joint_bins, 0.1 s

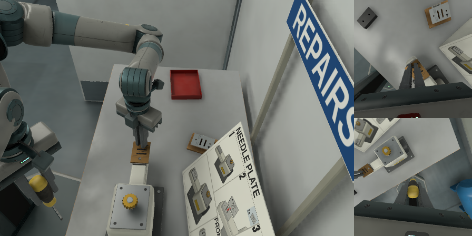R joints 98 36 -74 135 -70 100 -53, 397 -139 291, 0 0 -100, -42 -91 0, 29. L joints 66 37 -66 123 78 -108 154, 498 162 123, 0 1 -100, 96 -27 0, 8. Torso joints 667. Base. Camera 724 -343 870, -15 64 -75, 96 27 4

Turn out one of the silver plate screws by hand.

128 128 128 128 128 128 128 0 128 128 128 128 128 128 128 12 128 128 128 128
